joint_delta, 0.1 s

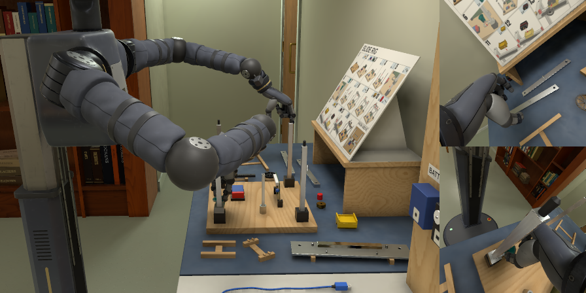R joints 63 36 -80 102 105 -79 -62, 371 -75 899, -14 -10 -98, -58 81 0, 11, tips 14 28 125, 15 65 126, 7 43 69, -10 41 61, -21 40 55. L joints 89 65 -100 99 63 -50 43, 595 346 973, 0 0 -100, -100 3 0, 35, tips 15 -12 124, 15 -81 125, 7 -44 74, -10 -40 66, -21 -39 60. Torso joints 729. Base. Camera 362 -1112 1362, 1 95 -30, 100 -2 -2

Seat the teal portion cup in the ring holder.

R501500501503500500504489t501503500i500496500m500500500r500500500l500500500 L500500500500500500500499t500500500i500500500m500500500r500500500l501500500 B500500500
